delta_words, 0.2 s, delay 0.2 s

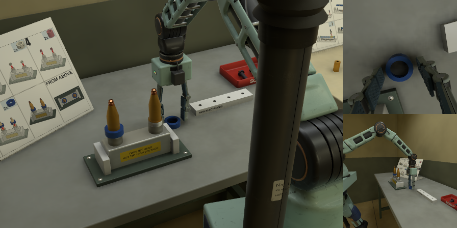R -12 744 1106, 0 100 -1, 91 1 42, 60. Base. Camera 775, -1 55 83, 100 2 0

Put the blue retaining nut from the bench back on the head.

R down 7 tipaway 0 B500500500
